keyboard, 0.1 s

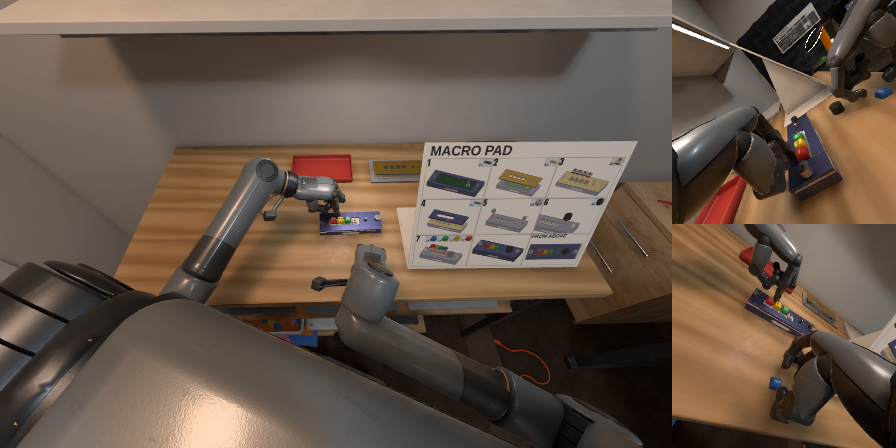R 61 582 247, 0 100 0, 22 0 98, 14, tips 18 25 107, 26 68 108, 6 43 75, -13 40 67. L -1 560 420, 41 91 4, -91 41 -10, 0, tips 23 -44 81, 24 -50 125, 6 -44 75, -13 -41 67. Head 22 56. Camera 596, 0 83 56, 100 0 0

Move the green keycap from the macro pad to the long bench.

L> f1 s1
